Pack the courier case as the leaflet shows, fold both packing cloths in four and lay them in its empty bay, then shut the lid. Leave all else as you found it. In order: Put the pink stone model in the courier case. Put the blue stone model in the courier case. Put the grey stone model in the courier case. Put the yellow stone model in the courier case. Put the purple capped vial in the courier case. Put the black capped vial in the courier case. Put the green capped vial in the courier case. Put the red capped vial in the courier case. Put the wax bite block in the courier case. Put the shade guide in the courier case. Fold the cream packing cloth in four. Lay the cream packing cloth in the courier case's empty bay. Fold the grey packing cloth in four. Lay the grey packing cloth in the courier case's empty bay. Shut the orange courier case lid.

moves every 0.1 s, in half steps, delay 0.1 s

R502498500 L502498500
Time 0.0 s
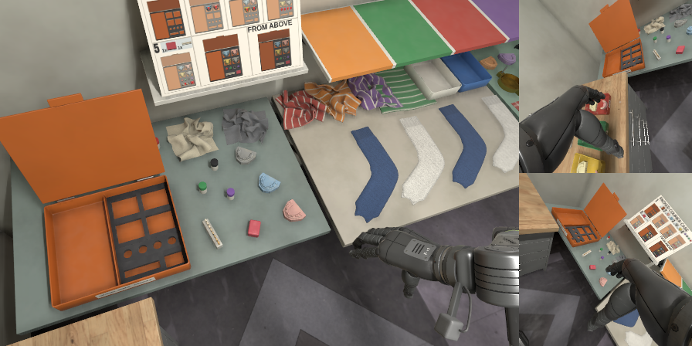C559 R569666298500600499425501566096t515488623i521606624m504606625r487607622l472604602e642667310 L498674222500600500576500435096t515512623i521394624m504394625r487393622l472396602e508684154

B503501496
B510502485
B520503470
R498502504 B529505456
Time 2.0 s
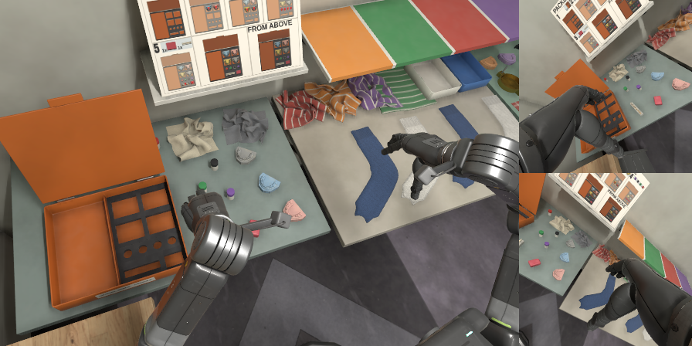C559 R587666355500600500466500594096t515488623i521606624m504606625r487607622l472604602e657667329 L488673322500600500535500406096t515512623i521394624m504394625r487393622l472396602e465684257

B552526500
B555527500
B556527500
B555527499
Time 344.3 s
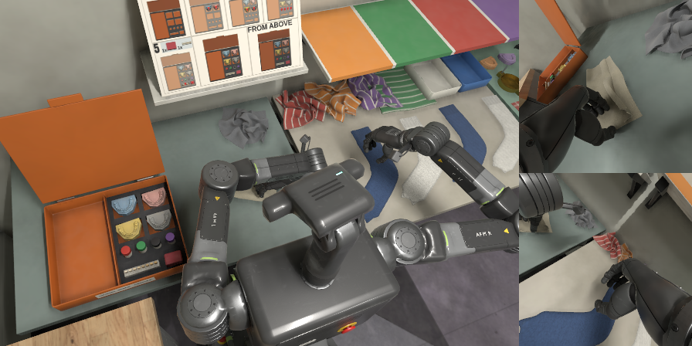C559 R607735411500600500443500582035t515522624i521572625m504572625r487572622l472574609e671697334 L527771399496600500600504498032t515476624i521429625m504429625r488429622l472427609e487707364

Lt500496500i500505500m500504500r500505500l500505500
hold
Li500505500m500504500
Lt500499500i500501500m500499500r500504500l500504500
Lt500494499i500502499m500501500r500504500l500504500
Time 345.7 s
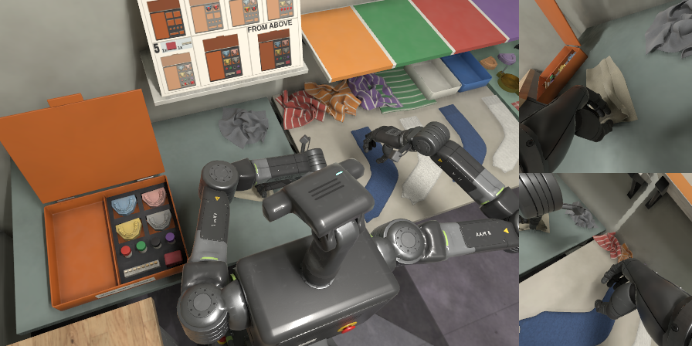C559 R607735411500600500443500582035t515522624i521572625m504572625r487572622l472574609e671697334 L527772399495600500600505498010t516463622i521439624m504436624r488440622l473438609e487708364

Lt500498500i500502500r500502500l500501500
Lt500498499i500502500m500502500l500502500
Lt500497499i500503500m500502500r500502500
Lm500502500l500502500
hold
Lm500502500r500501500
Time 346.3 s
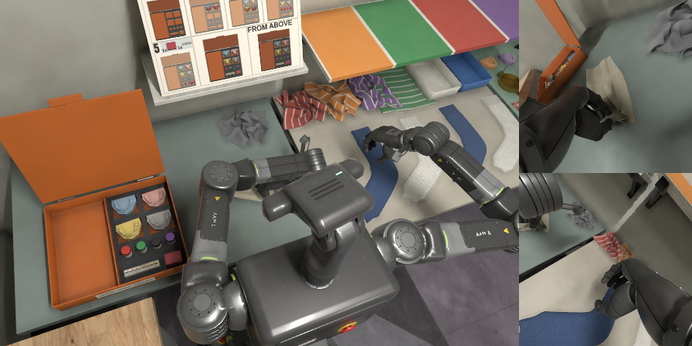C559 R606735411500600500443500582035t515522624i521572625m504572625r487572622l472574609e671697334 L527772399495600500600505498005t516460622i521442624m504439624r488442622l472441609e487708364

Li500502500l500501500
Lt500499500r500501500
Lt500498500
Li500502499m500501500r500501500l500501500
L500500498r500501500
L500496498t500498500m500502500r500502500l500501500
L500494500i500502500
L498492500
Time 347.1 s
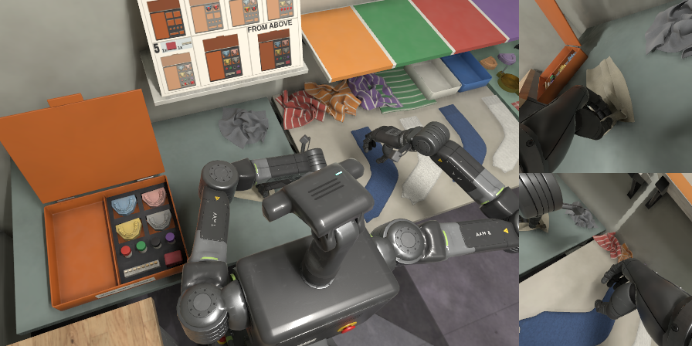C559 R607735411500600500443500582035t515522624i521572625m504572625r487572622l472574609e671697334 L527771399495600500600505498002t516459622i521443624m504441624r488444622l472442609e487708364

L496488498t500498500i500502500m500501500l500501500
L494486498i500503499r500501500l500502500
L492484499t500497499m500502500e494484502
L490482499r500502500e496480504
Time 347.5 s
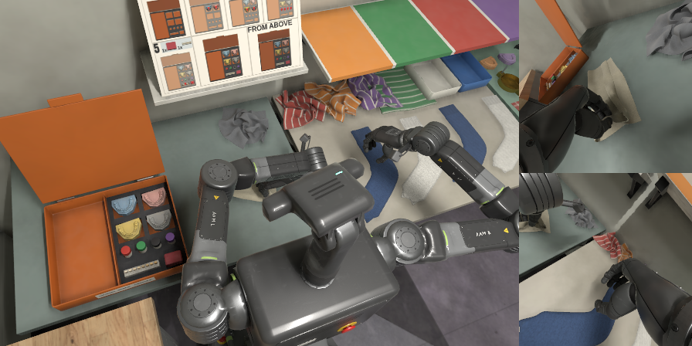C559 R607735411500600500443500582035t515522624i521572625m504572625r487572622l472574609e671697334 L526770399495600500600505498000t516458622i521444624m504442624r488445622l472443609e486707364

L492482499t500497499i500503499e494480502
L492482499i500504499l500501500e498484502
L492480499e496484502
L492480497e496484502
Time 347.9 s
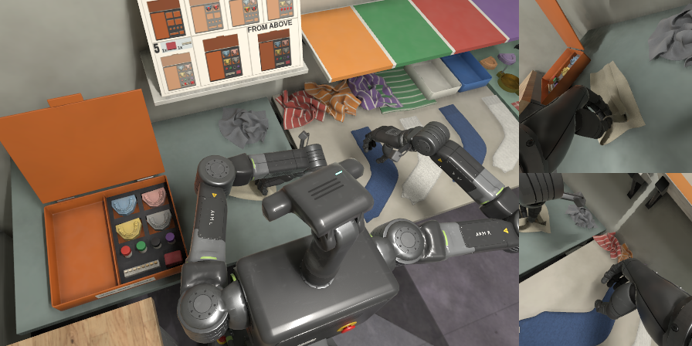C559 R606734411500600500443500582035t515522624i521572625m504572625r487572622l472574609e671697334 L525766399495600500600505498000t516458622i521444624m504443625r488447622l472445609e484703365

L492482497t500496499e498484502
L492484499m500501500e498486500
Le500492500
Lr500501500
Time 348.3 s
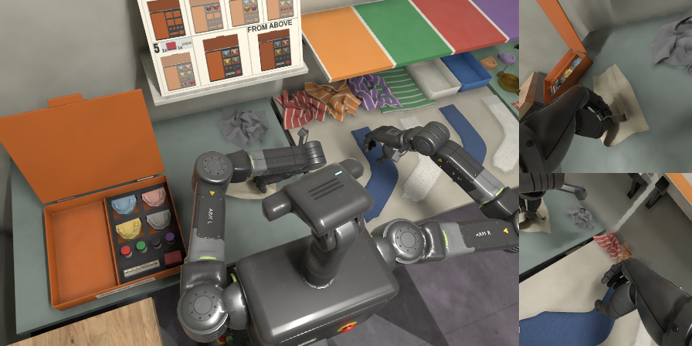C559 R606734411500600500443500582035t515522624i521572625m504572625r487572622l472574609e671697334 L524763399495600500600505498000t516458623i521444625m504444625r488447622l472445609e483699365

Ll500501500
Lt500496499i499504499m500501499
hold
hold
Li500505499m500501500
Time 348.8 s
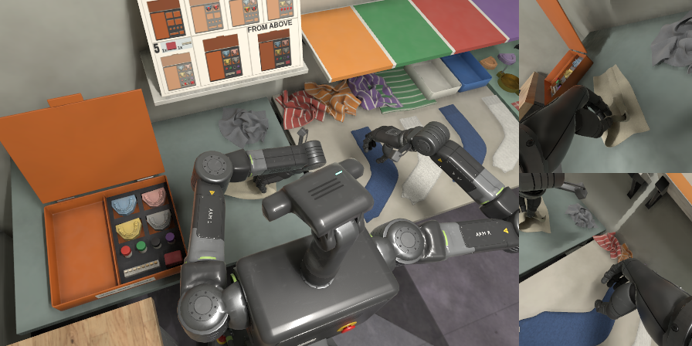C559 R606735411500600500443500582035t515522624i521572625m504572625r487572622l472574609e671697334 L523762399495600500600505498000t515458623i521444625m504444624r488448622l472446609e483699365

hold
Lt501495498r500501500
Li500505498m500502499l501501500
hold
hold
Lt500494498m500501500
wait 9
L504506498
L510514499
L514518499
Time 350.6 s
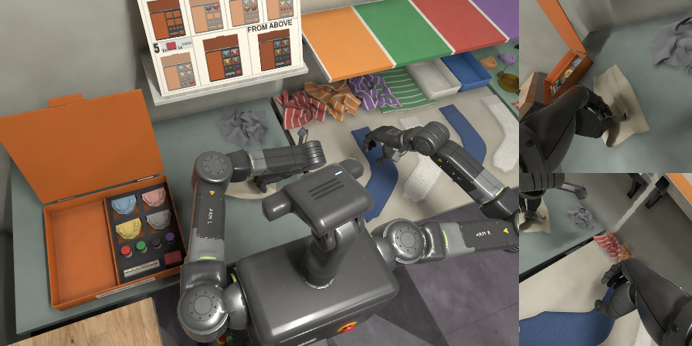C559 R606735411500600500443500582035t515522624i521572625m504572625r487572622l472574609e671697334 L524763399495600500600505498000t516458623i521445625m504445624r488449622l473447609e483699365

L514518499e518522497
L510516499e514524497
L508516501e514522497
L506514500
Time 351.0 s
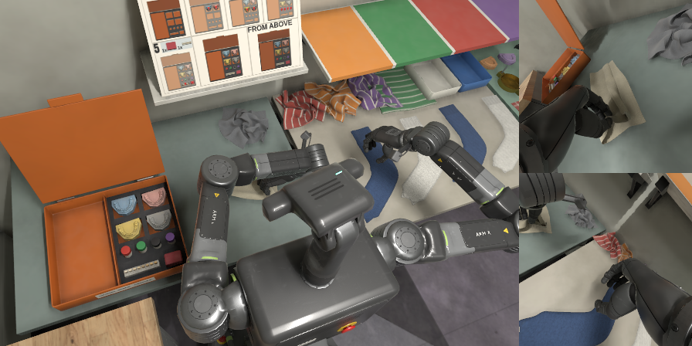C559 R607735411500600500443500582035t515522624i521572625m504572625r487572622l472574609e671697334 L527767399495600499600505498000t516458623i521445625m504445624r488449622l473447609e486703365

L504512498
L500508498
L500508498
L500504498
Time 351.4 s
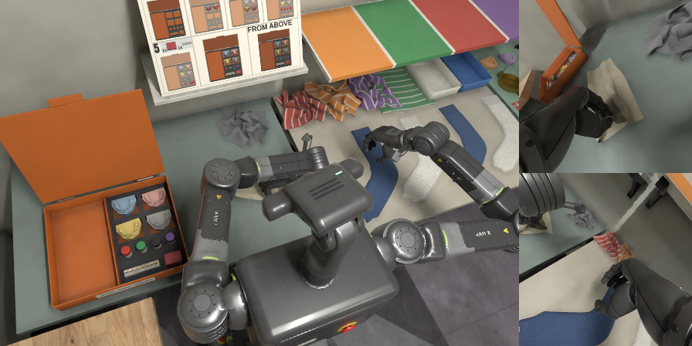C559 R607735411500600500443500582035t515522624i521572625m504572625r487572622l472574609e671697334 L528770399495600500600505498000t516458623i521445625m504445624r488449622l473447609e488706364

hold
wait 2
L496498500t500502500i500498500m500495501r499494501l498494501
Lt500515502i500487501m500485501r499485501l498483501
L496496500t500524502i500479501m500483501r500476500l499479501
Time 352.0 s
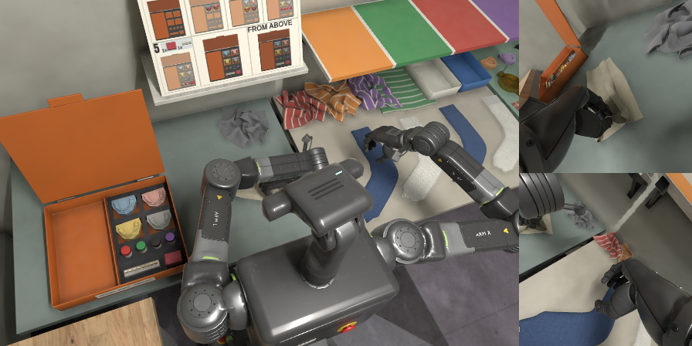C559 R607735411500600500443500582035t515522624i521572625m504572625r487572622l472574609e671697334 L528771399495600500600505498000t515458623i521444625m504445625r488448622l473446609e488706364

L496496498t500523501i500481500m500484500l501480499
L494496498m500489500r501488499
Lr500494499l501493499
L496498500
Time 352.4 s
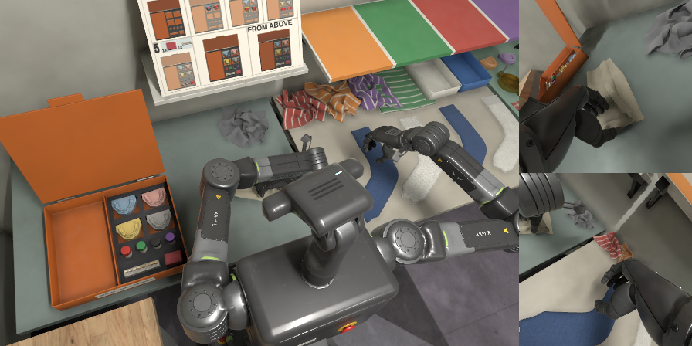C559 R607735411500600500443500582035t515522624i521572625m504572625r487572622l472574609e671697334 L527770399495600500600505498042t515482624i521424625m504425625r487425622l472423610e487706364

hold
L498498500
hold
hold
L496494498
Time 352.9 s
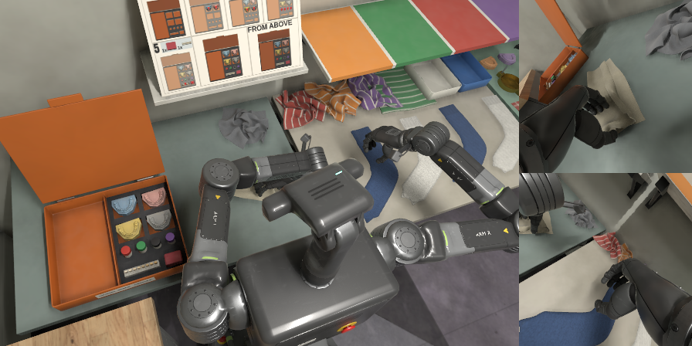C559 R607735411500600500443500582035t515522624i521572625m504572625r487572622l472574609e671697334 L527770399495600500600505498046t515484624i521423625m504422625r487422621l472420609e487706364

L494492498
L492492499
L490496499
L490500499
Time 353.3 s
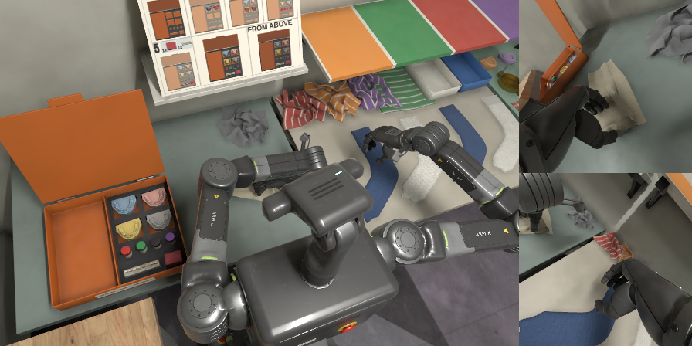C559 R607735411500600500443500582035t515522624i521572625m504572625r487572622l472574609e671697334 L526769399495600500600505498046t515484624i521423625m504422625r487422621l472420609e486705364

L490502497
L492504497
L496506500
L498508500
